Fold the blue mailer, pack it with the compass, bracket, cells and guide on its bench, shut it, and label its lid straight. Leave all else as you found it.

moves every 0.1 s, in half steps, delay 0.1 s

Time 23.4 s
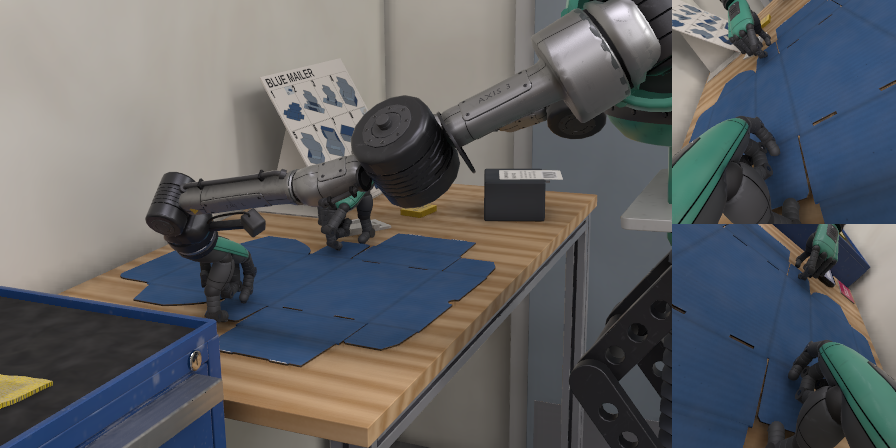C515 R502620652496600495436493424032t516514608i516578608m506543574r490540566l478539560e596561652 L460620578502600506467507406032t515487608i516422608m506457574r490460566l479461560e518553515

R492466486t500504498 L509466513
R492466483 L511468516t502496498
R488468481t500504498 L513470520t502495498
R486470477t501504498 L514470523
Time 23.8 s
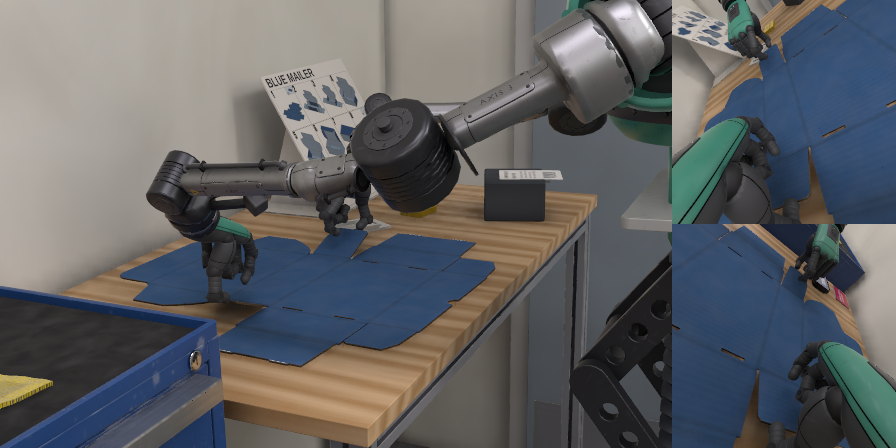C515 R501613650495600495436493424031t515515607i516578608m506543574r490540566l478539560e597560654 L461612579502600506467507406032t515486608i516422608m506457574r490460566l479461560e517553510

R484474473 L516474527t502495498
R483478470t501503498 L519478531
R481482467 L521482534
R479486466 L520486536t502499499
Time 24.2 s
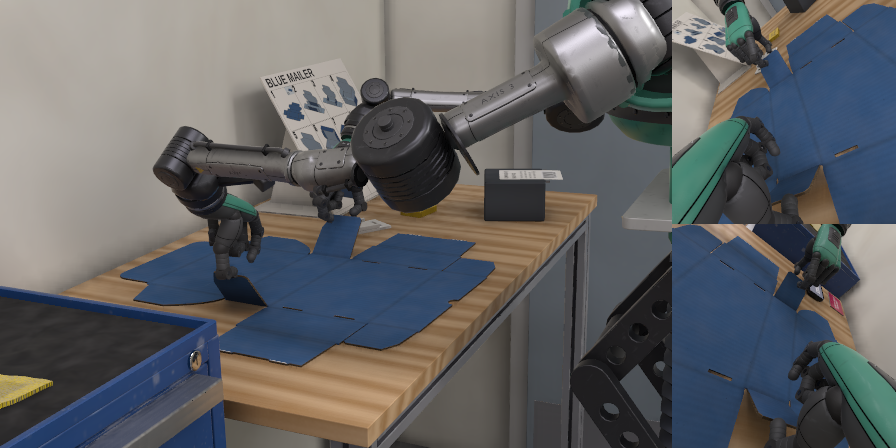C515 R499607646495600495435493424028t516517606i516578608m506543574r490540566l478539560e595559654 L464606583502600507467507406028t515482606i516422608m506457574r490460566l479461560e517552510

R479492463 L521494537
R479498463497500501500t500499500 L523498538t502501500
R479504463490500508500t500498501 L523506535513500494500t501503501
R479510466480500516500t500497501 L522512533526500488500
